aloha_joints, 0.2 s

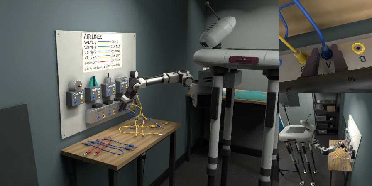R joints 55 104 -93 108 75 -65 60, 831 -2 997, 52 -1 -85, 0 100 -1, 27. Torso joints 661. Base. Camera -270 1587 1491, 50 -84 -19, -86 -51 0
[0.952, 1.815, -1.626, 1.893, 1.310, -1.143, 1.050, 0.24, 0.661, 0.000, 0.000, 0.000]

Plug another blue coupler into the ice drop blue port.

[0.957, 1.819, -1.620, 1.901, 1.314, -1.146, 1.051, 0.24, 0.661, 0.000, 0.000, 0.000]
